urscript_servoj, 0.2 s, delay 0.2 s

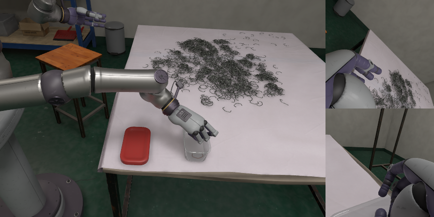R joints -6 78 23 105 -47 -80, 835 -212 58, 50 0 -87, 49 -83 28, 3, tips 17 33 112, 25 69 114, 5 36 98, -11 30 87. L joints -18 10 133 68 -66 50, 478 317 294, 99 0 -17, 6 -94 34, 106, tips 17 12 136, 28 -115 137, 6 -116 138, -18 -116 134. Camera 592 -748 635, 13 77 -63, 99 -13 5
servoj([-0.0975, 1.3698, 0.4057, 1.8330, -0.8267, -1.3890]) # right
rq_move(248) # right
set_thumb([0.017, 0.033, 0.112]) # right
set_index([0.025, 0.069, 0.114]) # right
set_middle([0.005, 0.036, 0.098]) # right
set_ring([-0.011, 0.030, 0.087]) # right
servoj([-0.3175, 0.1769, 2.3199, 1.1928, -1.1531, 0.8730]) # left
rq_move(0) # left
set_thumb([0.017, 0.012, 0.136]) # left
set_index([0.028, -0.115, 0.137]) # left
set_middle([0.006, -0.116, 0.138]) # left
set_ring([-0.018, -0.116, 0.134]) # left

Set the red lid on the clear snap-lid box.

servoj([-0.1195, 1.2103, 0.6812, 1.7422, -0.8076, -1.2603]) # right
rq_move(246) # right
set_index([0.025, 0.069, 0.115]) # right
set_middle([0.005, 0.036, 0.097]) # right
set_ring([-0.011, 0.030, 0.088]) # right
